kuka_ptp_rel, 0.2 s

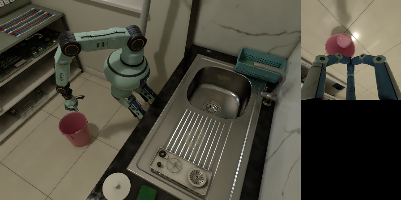R joints 127 80 90 28 19 -79, -372 -377 530, 1 0 -100, 25 -97 0, 4, tips 0 -11 132, 9 6 131, -7 4 131. Torso joints 182. Base. Camera 559 -893 1714, -31 56 -77, 88 47 -1

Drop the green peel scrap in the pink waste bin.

PTP_REL {A1 2.59, A2 6.60, A3 -9.47, A4 -5.69, A5 2.95, A6 4.95}
GRIP(0.0)
